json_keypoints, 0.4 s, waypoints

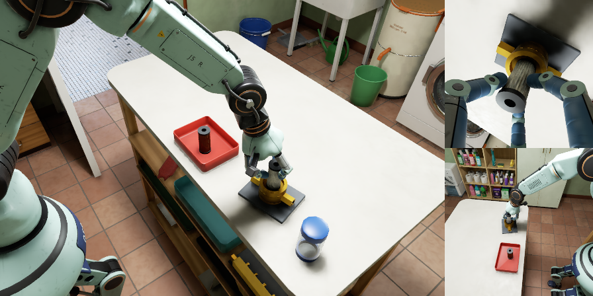R 521 -199 108, 29 -14 -95, -15 97 -19, 31, tips 0 -25 146, 18 10 146, -23 12 146. Camera 137 -587 720, 37 60 -71, 85 -53 -1
{"arm": {"points": [486.5, -182.1, 221.6, 525.3, -224.2, 113.0, 517.5, -174.4, 103.1], "thumb": [0.0, -25.1, 145.8], "index": [17.8, 9.5, 145.7], "middle": [-22.6, 12.1, 145.7]}}

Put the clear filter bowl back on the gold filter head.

{"arm": {"points": [487.0, -192.6, 274.3, 529.7, -258.9, 169.9, 511.0, -158.5, 150.3], "thumb": [0.0, -50.1, 146.9], "index": [42.6, 25.0, 146.6], "middle": [-43.0, 25.0, 146.7]}}
